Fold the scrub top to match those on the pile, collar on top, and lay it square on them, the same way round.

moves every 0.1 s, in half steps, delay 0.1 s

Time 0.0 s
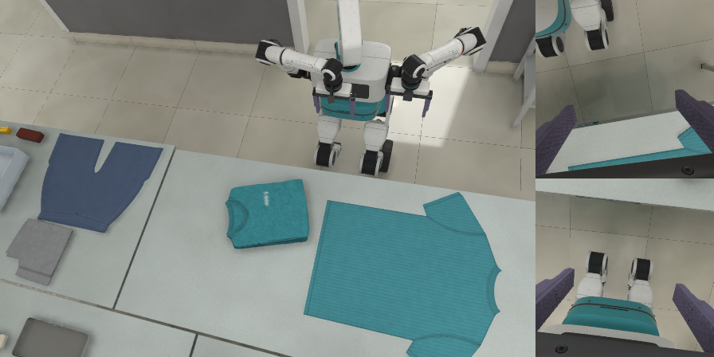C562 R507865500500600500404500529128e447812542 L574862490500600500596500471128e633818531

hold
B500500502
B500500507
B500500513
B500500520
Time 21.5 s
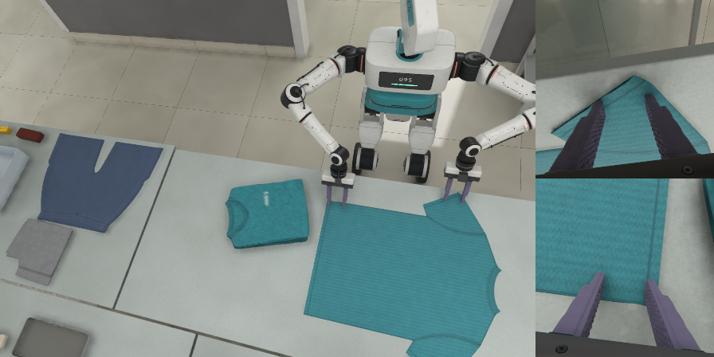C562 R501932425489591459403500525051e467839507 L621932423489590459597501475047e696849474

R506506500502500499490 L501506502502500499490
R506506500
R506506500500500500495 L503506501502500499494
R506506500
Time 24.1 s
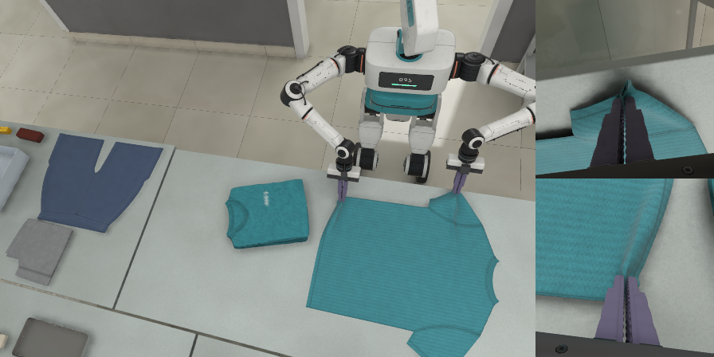C562 R507926430490591460403500525004e467836508 L623923429490592463597500475004e699846478

R511492545506500500500 L509478533508500497500
R511492547506500498500 L509478535509500497500
R512492549504500499500e491486518 L510478537509500497500
R512494549506500498500 L511476539509500497500
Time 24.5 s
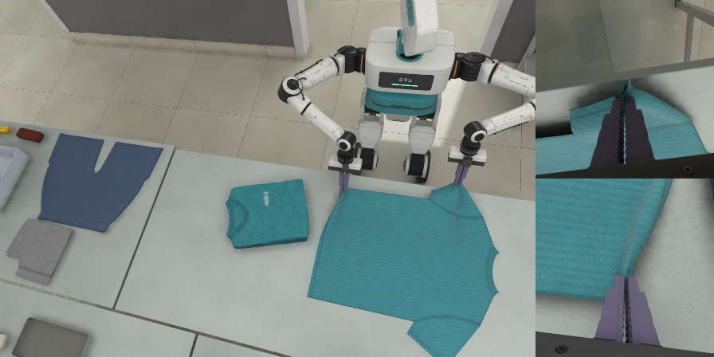C562 R509923440491592463403500525004e464834512 L625918436492595469597500475004e701844480

R511494547506500498500 L510476537509500497500
R511496545506500500500 L509476535512500498500
R511494545506500500500 L509476535512500498500
R512494544508500497500 L509476535511500496500e502486506
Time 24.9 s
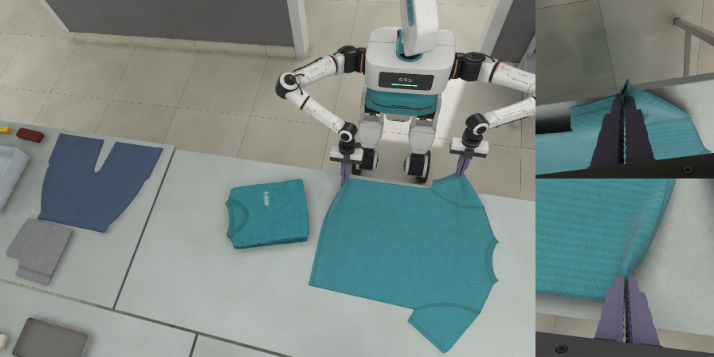C562 R512922450491594466403500525004e462832516 L627912444493597476597500475004e703843483

R512496542508500497500 L509478535509500497500e500486506
R509496539 L509478533509500497500
R510496537504500499500 L508480531509500497500
R509496535506500498500 L507480529509500497500
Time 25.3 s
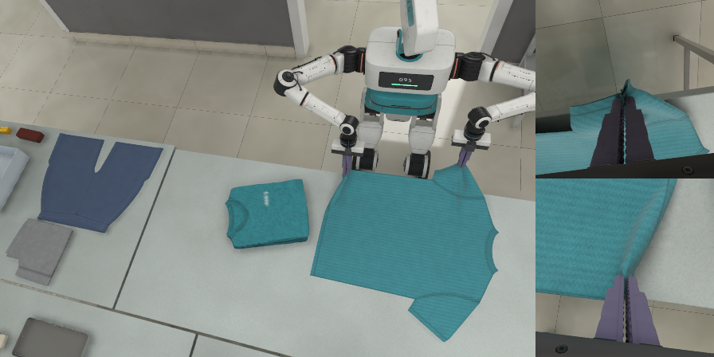C562 R514921459492595470403500525004e461831519 L629907452495598483597500475004e704841485

R507498534506500500500 L506482525509500497500
R507498529504500501500 L506484523508500497500
R506498525504500499500 L507486521506500498500
R505498522504500499500 L506488519506500498500
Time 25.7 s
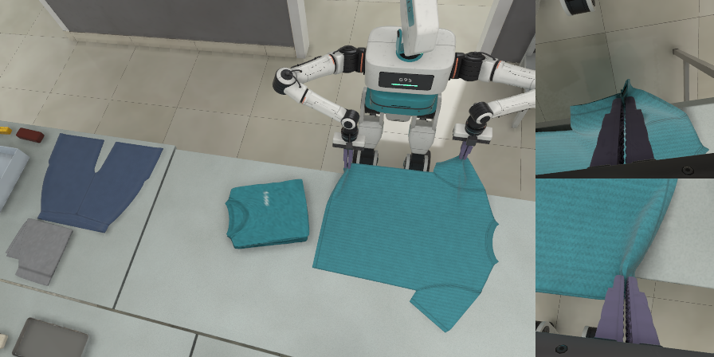C562 R516920467493596473403500525004e460830520 L631903458497599489597500474004e705840486

R502500514
hold
L500500500
hold
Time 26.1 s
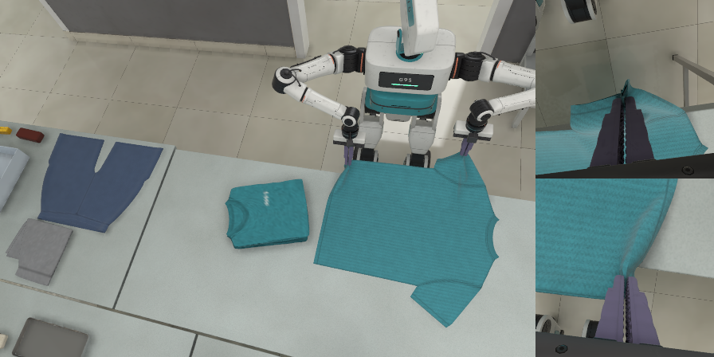C562 R517920470493597475403500525004e459831521 L631901460498600492597500475004e705839486

hold
hold
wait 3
R498498494504500499500e505492496 L496494487
R498496486508502497500 L491488473502500499500
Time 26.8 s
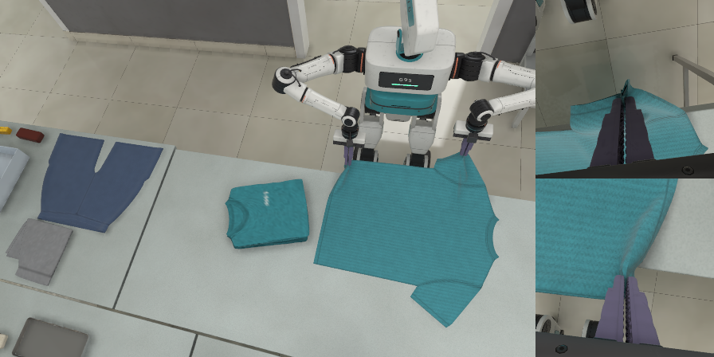C562 R517920470494597475403500524004e459831521 L631901460498600492597500475004e705839486

R496496482509502497500 L491486465
R494496483510500499500 L489486461502500499500
R494494481510500499500 L488484458504500499500
R495494478509500497500 L488482451504500499500
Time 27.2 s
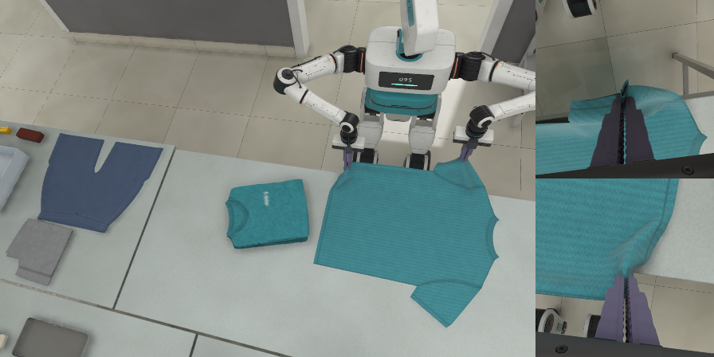C562 R516919466495598483403499525004e461829519 L629898452498600494597500474004e701837482

R494494477511500496500 L487480447e474482477
R494492475513500496500 L484478446502500499500e468480475
R493490473514500498500 L484476444504500499500e463482470
R493488471514500498500 L485478442506500498500e460484469
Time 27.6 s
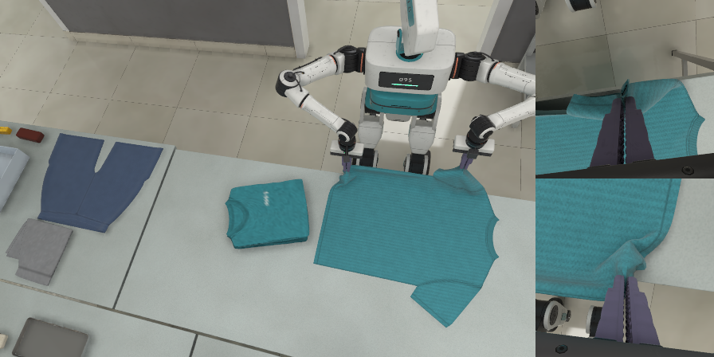C562 R514917460498600494403500525004e464830514 L625893439499600498597500475004e692832474

R492488469516500497500 L484478440506500498500e456486468
R492490469515500495500 L484480438506500498500e452486469
R494494470513500496500 L484488438506500498500
R494498470512500498500 L483500440504500499500
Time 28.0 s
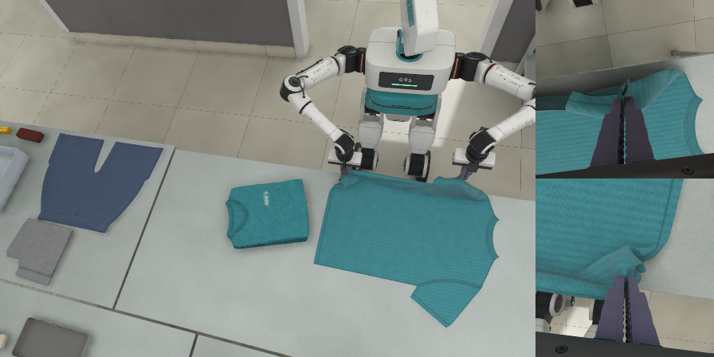C562 R513915453502600506403500525004e468831508 L622889425501600504597500474004e681830467

R493506473512500498500 L485520442504500499500
R494512475511500496500 L485536442
R494516475511500496500 L484544444502500499500
R494516477510500499500 L485548448502500499500
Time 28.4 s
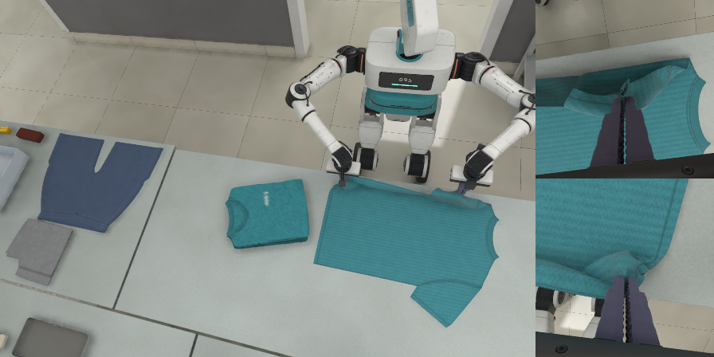C562 R512916448504599514403500525004e472834503 L619894414501600507597501474004e673831462

R495516478510500499500 L488548449502500499500
R494514481510500499500 L489544453501500497500
R494514481508500497500 L488538458501500497500
R494514483508500497500 L489536461
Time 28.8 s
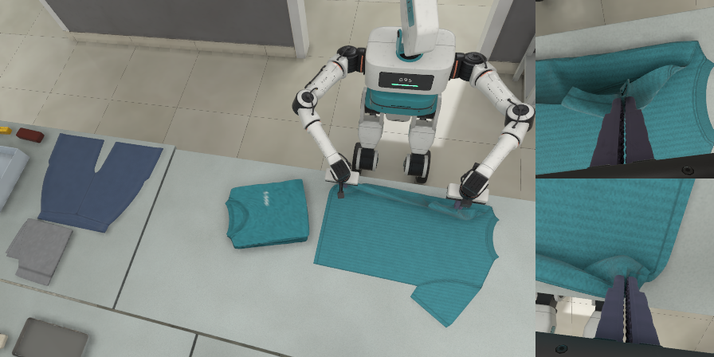C562 R510920443506597522403500525004e478838497 L616904403503599510597500474004e662837456

R496514487508500499500 L491534465500500500500
R498512486506500500500 L492532469502500499500
R498512488506500500500 L493528473
R499510492504500499500 L495524478
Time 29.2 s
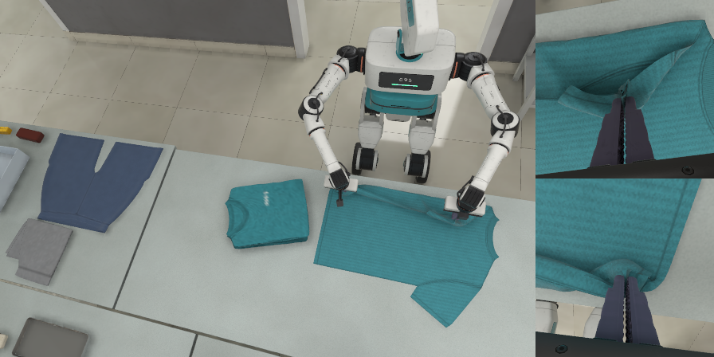C562 R509923440507596529403500525004e485844491 L614912395503599512597500474004e649844453

R499506496502500499500 L498514486
R499500498 L499504496500498500500
hold
L500500500500500500500
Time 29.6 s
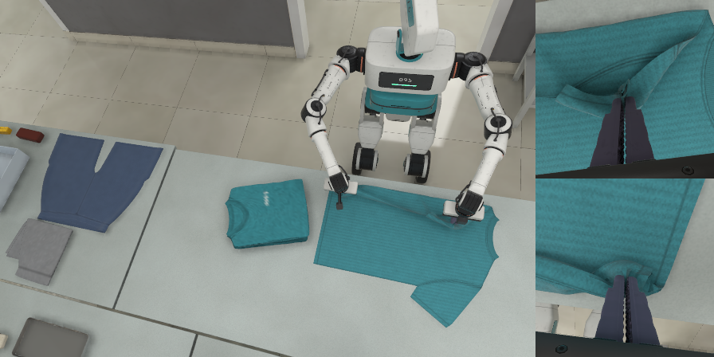C562 R509924439507595530403500525004e486845490 L613914394503599512597500475004e646845452

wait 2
R497500499
hold
R499500498502500499500
R500500500
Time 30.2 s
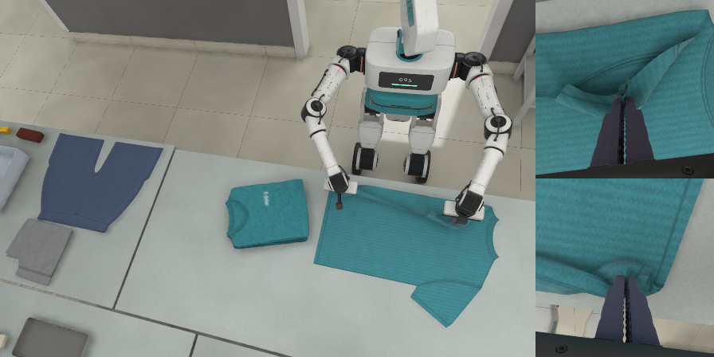C562 R509924439507595529403500525004e486845490 L613914394503599512597500475004e646845452

hold
hold
hold
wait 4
R501500502 L501500502 B501500500
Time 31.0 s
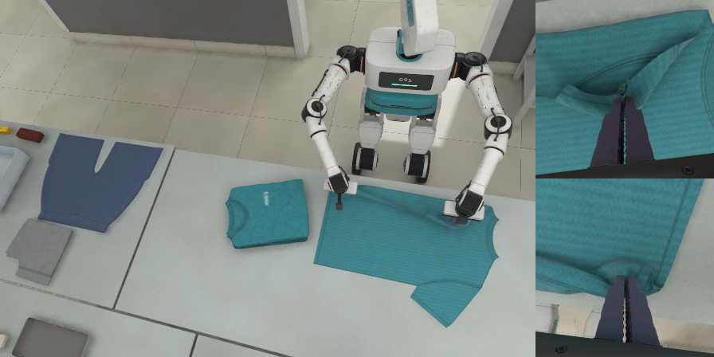C562 R509924439508595530403500525004e487845490 L613914394503599512597500475004e646845452

R501500504 L501500504 B502500500
R502500506 L502498506 B503500500
R503500508 L503500508 B504500500
R501500508 L503500508 B505500500
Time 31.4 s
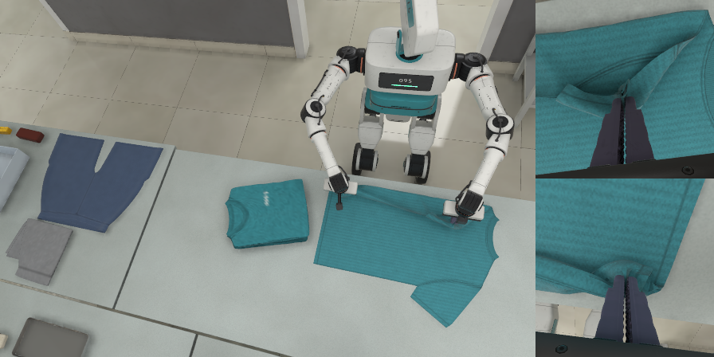C562 R509924439508595530403500525004e486845490 L613914394503599512597500475004e647845452

R501500510e490488509 L501500510 B505500500
R502500512 L502500514 B506500500
R505500515 L505500515 B507500500
R504502518 L505500515 B508500500
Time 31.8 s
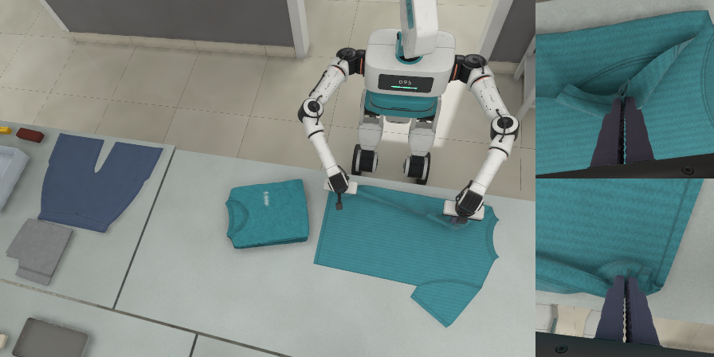C562 R509924439508595530403500525004e483843489 L613914394503599512597500475004e651844450

R504500518 L504500518 B509500500
R504498518 L504500520 B510500500
R504500520 L504500520 B511500500
R505500522 L505500522e521486506 B511500500
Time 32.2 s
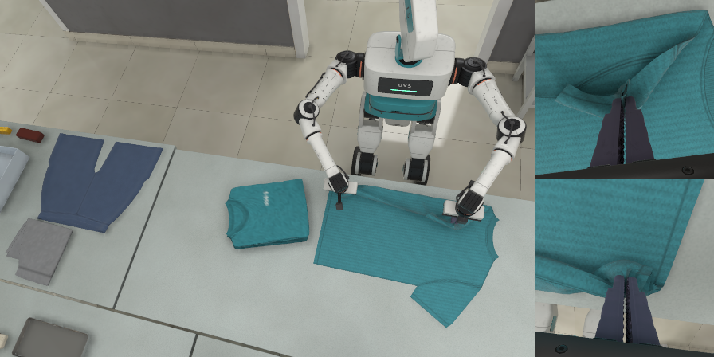C562 R509924439508595530403500525004e478841487 L613914394503599511597500475004e656843446

R506500523 L506500523e523488507 B512500500
R504500526 L506500525 B512500500
R504500526 L506500525 B513500500
R507500527 L507498527 B514500500
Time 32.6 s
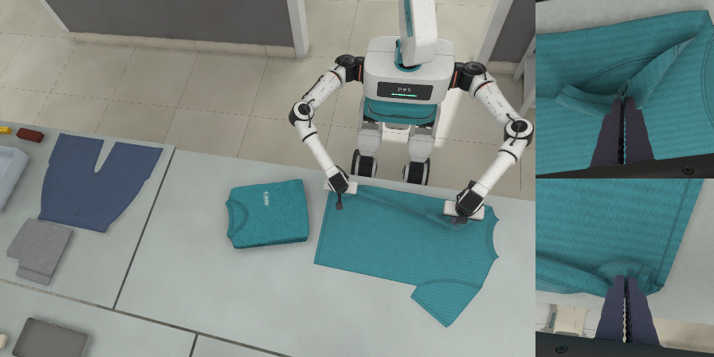C562 R509924439508595530403500525004e474840485 L613914394503599512597500475004e659841443

R507500527 L507500527 B514500500
R507500527 L507502527 B515500500
R506500530 L507500529 B515500500
R506500532 L508500531 B516500500
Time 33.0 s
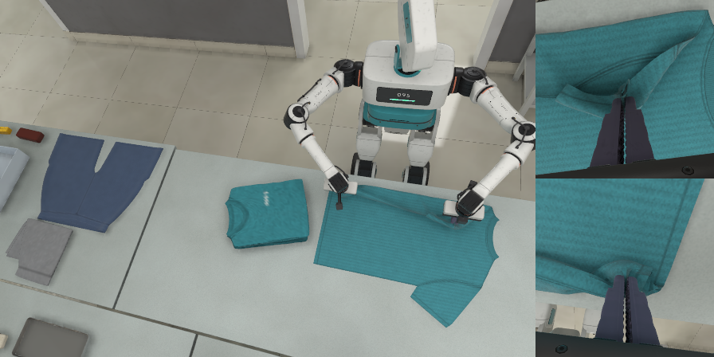C562 R509924439507595530403500525004e469839482 L613914394503599511597500475004e664840439

R508500531 L508498531 B516500500
R508500531e487488517 L506498532 B516500500
R506500532 L506500532 B516500500
R507498534 L509500533 B517500500
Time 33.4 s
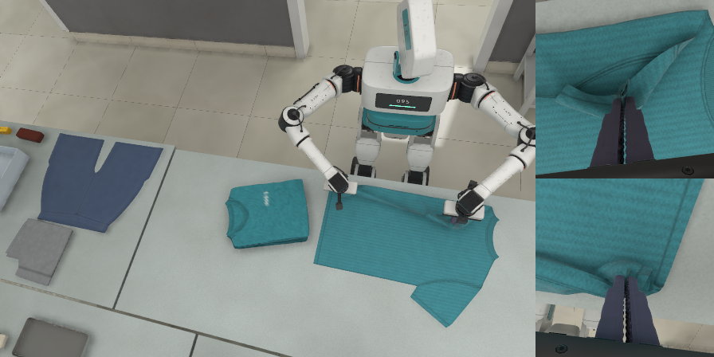C562 R509924439508595530403500525004e464838479 L613914394503599511597500475004e668840435

R507500534 L509500533 B517500500
R509500533 L507500534 B517500500
R507500534 L507500534 B517500500
R507500534 L509500533 B517500501
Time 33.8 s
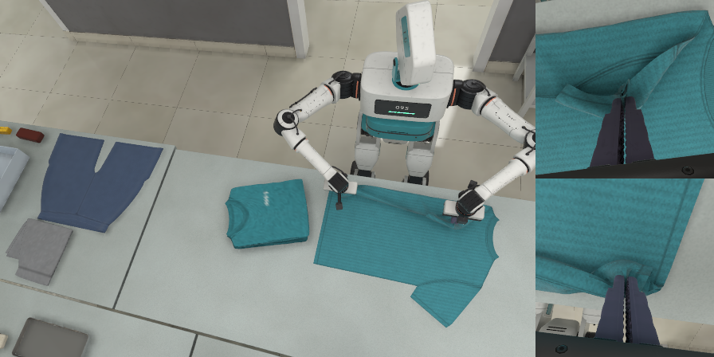C562 R509924439507595530403500525004e458836474 L613914394503599511597500475004e672840429

R509500533 L509500533 B516500501
R508500531 L507500534e516496511 B516500500
R506500532 L506500532e517490513 B517500499
R506500532 L508500531e517494513 B517500500
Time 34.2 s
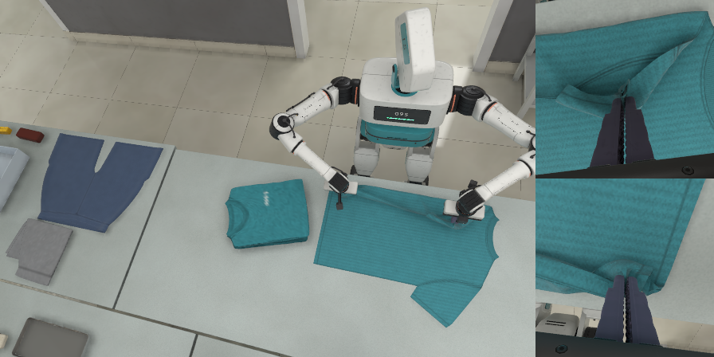C562 R509924439507595530403500525004e455836471 L613914394503599511597500475004e675840426

R508500531 L508500531 B516500500
R508500531e495492510 L508500531 B516500500
R506500530 L508500531 B515500500
R506500530 L507500529 B515500500
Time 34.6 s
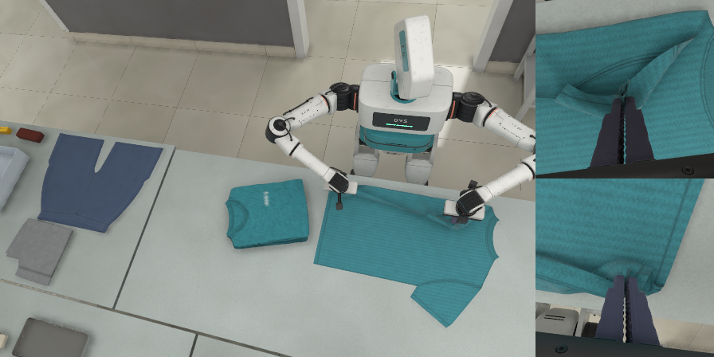C562 R509924439508595530403500525004e452835467 L613914394503599511597500475004e677839422

R507500529 L507500529 B515500500
R507498527 L507500527 B514500500
R507500527 L506500525 B513500500
R506500525 L506498525 B513500500
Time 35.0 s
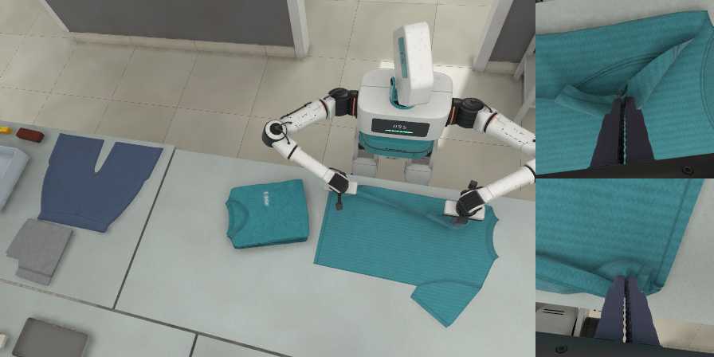C562 R509924439508595530403500525004e449835463 L613914394503599512597500475004e679839418

R504500524 L506500523 B513500500
R503500522 L505502522 B512500500
R505500522 L505500522 B511500500
R505500522 L505498522 B510500500
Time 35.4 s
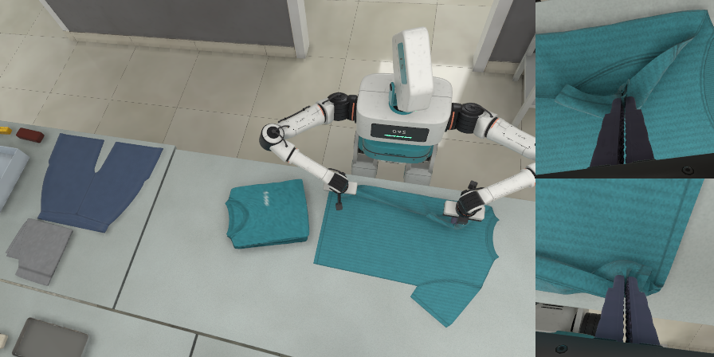C562 R509924439508595530403500525004e445835459 L613914394503599512597500475004e681840414

R504500520 L504500520 B509500500
R503500516 L503500516 B509500500
R505500515 L503500516 B508500500
R504500513 L504500513 B507500500
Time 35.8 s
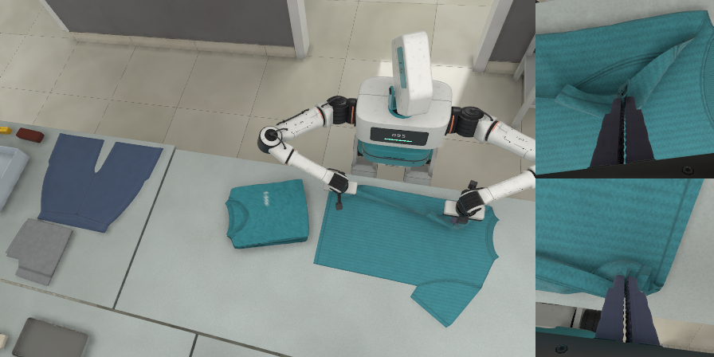C562 R509924439508595530403500525004e444835457 L613914394503599512597500475004e681840413

R502498512 L504500511 B506500500
R501498510e499490504 L501500510 B506500500
R503500508e501492502 L501500510 B505500500
R503500508 L503500508 B504500500
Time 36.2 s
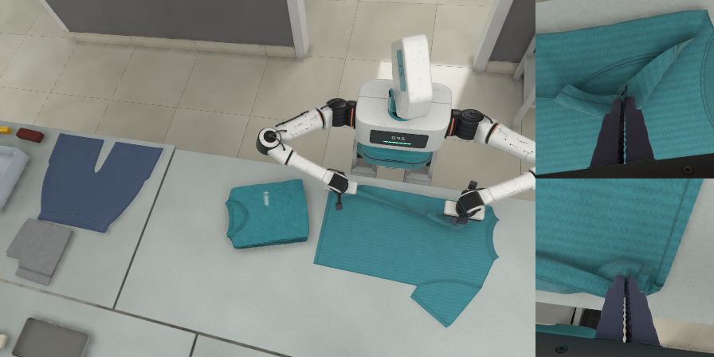C562 R509924439508595530403500525004e443835455 L613914394503599512597500475004e682841411

R502500506
R499500503 L501498502 B501500500
R499500503 L501500502
hold
